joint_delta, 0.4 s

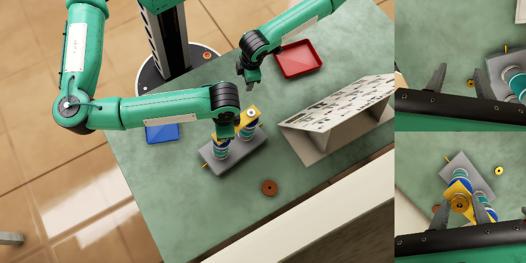R joints 82 34 -81 99 -97 95 -2, 594 -136 250, 0 0 -100, -91 41 0, 40. L joints 78 30 -97 118 -106 84 -22, 444 67 142, 0 0 -100, 93 -36 0, 50. Torso joints 653. Base. Camera 875 -342 1155, -33 15 -93, 51 86 -5

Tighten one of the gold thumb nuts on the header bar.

R501500501498501501499500 B500500500
